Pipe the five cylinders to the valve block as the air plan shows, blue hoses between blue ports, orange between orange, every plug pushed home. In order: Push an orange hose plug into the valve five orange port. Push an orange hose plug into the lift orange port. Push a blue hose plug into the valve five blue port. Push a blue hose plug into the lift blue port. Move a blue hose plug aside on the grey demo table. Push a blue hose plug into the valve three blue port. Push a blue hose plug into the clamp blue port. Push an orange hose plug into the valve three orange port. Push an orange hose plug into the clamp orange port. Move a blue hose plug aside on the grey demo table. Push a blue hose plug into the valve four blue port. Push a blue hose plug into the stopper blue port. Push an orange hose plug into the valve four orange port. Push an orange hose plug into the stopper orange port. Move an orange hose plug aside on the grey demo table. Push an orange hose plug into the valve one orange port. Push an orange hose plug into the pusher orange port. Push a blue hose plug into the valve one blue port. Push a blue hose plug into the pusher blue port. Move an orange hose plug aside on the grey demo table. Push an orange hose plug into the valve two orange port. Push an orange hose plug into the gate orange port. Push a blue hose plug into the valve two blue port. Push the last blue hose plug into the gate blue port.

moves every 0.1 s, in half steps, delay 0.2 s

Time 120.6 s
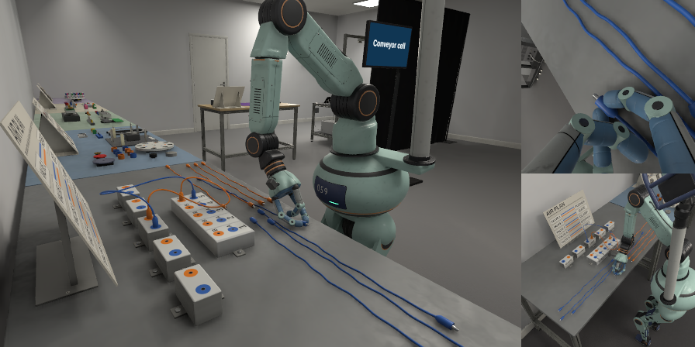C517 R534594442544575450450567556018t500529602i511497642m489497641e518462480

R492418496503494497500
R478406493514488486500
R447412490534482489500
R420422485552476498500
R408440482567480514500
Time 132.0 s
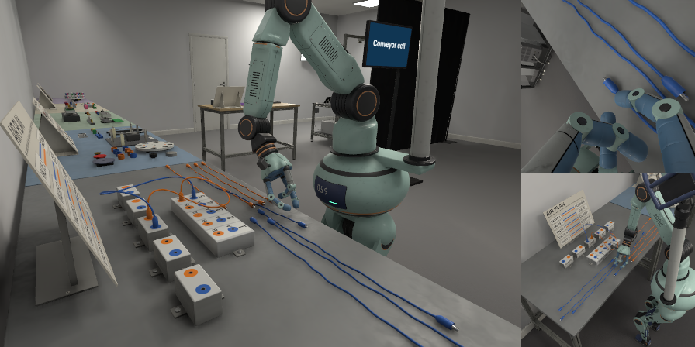C517 R527583449544574449451567555026t500529603i515508646m485509647e522453488

R496498506
R500500500
hold
R503502497500502500500
R520514480500504500500
R539526460500508500500
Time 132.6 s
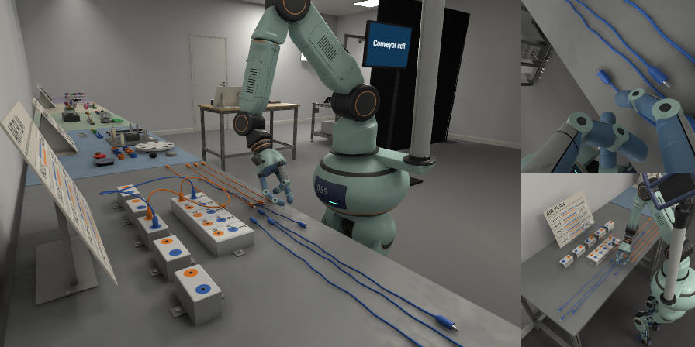C517 R524581453544575450450567556026t500529603i515508646m485509647e522452492

R549532452500510500500
R547532455500510500500
R528530473
R510528492
R500528500
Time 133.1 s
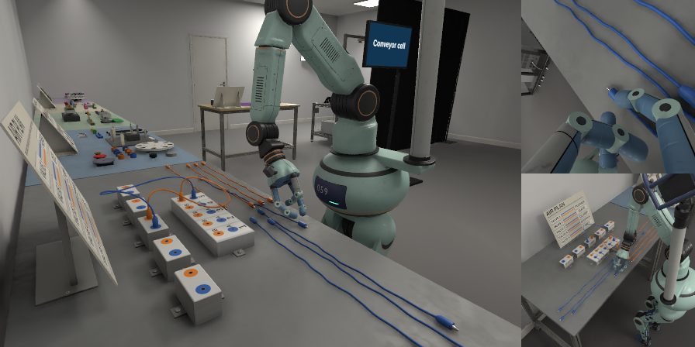C517 R533588443541574448454567559026t500529603i515508646m485509647e522456483

R498524501
R500514500
R500508500i500504502m499504502
Ri501508503m498509503
Ri501512504m497513504
